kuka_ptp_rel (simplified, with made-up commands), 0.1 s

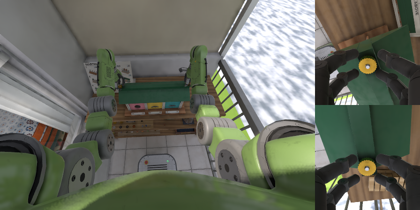R joints 7 43 10 57 125 142 125, 649 -268 268, 0 0 -100, 99 -12 0, 28, tips 18 -23 146, 18 21 145, -18 20 146, -18 -21 145. L joints 6 33 37 35 133 130 -75, 648 260 266, 1 1 -100, 93 -38 0, 28, tips 18 23 146, 18 -21 146, -18 -22 145, -18 22 145. Torso joints 842. Base. Camera 103 -4 892, 50 -3 -87, -5 -100 0

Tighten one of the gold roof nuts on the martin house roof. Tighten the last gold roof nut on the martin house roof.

R: PTP_REL {A1 0.04, A2 -0.53, A3 0.14, A4 0.68, A5 0.33, A6 -0.37, A7 -0.18}
R: GRIP(24.2)
R: SET_thumb({thumb_x 0.0, thumb_y 1.5, thumb_z -0.3})
R: SET_index({index_x 0.0, index_y -1.2, index_z -0.6})
R: SET_middle({middle_x 0.0, middle_y -2.4, middle_z -0.6})
R: SET_ring({ring_x 0.0, ring_y 1.3, ring_z -0.6})
L: PTP_REL {A1 -0.06, A2 0.07, A3 -0.02, A4 -0.03, A5 -0.02, A6 0.03, A7 0.04}
L: GRIP(23.5)
L: SET_thumb({thumb_x 0.0, thumb_y -1.6, thumb_z -0.4})
L: SET_index({index_x 0.0, index_y 2.4, index_z -0.6})
L: SET_middle({middle_x 0.0, middle_y 1.0, middle_z -0.6})
L: SET_ring({ring_x 0.0, ring_y -2.4, ring_z -0.6})
